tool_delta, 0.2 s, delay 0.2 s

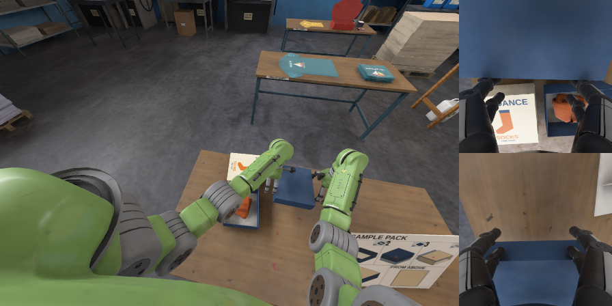R 442 721 327, -5 100 1, -21 0 -98, 112, tips 18 -64 147, 18 64 147, -18 64 146, -18 -64 147. L 214 723 376, 5 100 -1, -22 0 -98, 112, tips 18 64 146, 18 -64 146, -18 -63 147, -18 64 147. Base. Camera 852, 0 79 61, 100 0 0

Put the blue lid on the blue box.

R485511499500499500499t500500500i500500500m500501500r500500501 L491512497500501499501t500501500i500499501m500500500r500500500
